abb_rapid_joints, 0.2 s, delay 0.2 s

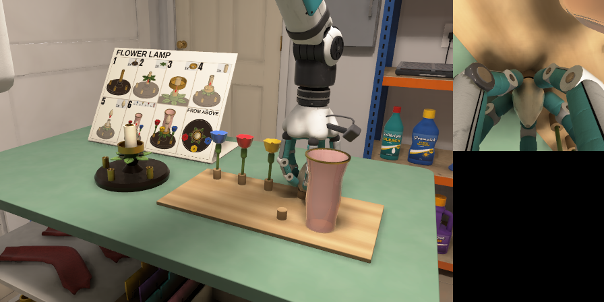R joints 21 68 69 0 43 -111, 668 -229 52, 1 0 -100, -1 100 0, 30, tips 0 -23 147, 21 -7 148, 13 18 148, -14 19 148, -22 -7 147. Torso joints 830. Base. Camera -17 -339 338, 87 36 -33, 38 -92 1
MoveAbsJ [20.8,68.1,68.7,0.4,42.8,-111.5], vmax, fine, tool0;
g_MoveTo 30.0;
Set_thumb [0.0,-22.7,147.2];
Set_index [21.5,-6.5,147.8];
Set_middle [13.3,18.3,148.2];
Set_ring [-14.1,19.1,147.9];
Set_little [-22.4,-7.1,147.0];
Set_torso [830.0];
Set_base [0.0,0.0,0.0];

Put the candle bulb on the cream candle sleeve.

g_MoveTo 12.5;
Set_thumb [0.0,-8.3,139.6];
Set_index [1.0,-0.4,136.2];
Set_middle [0.7,0.0,135.6];
Set_ring [-1.5,1.9,136.2];
Set_little [-3.9,-1.3,136.3];
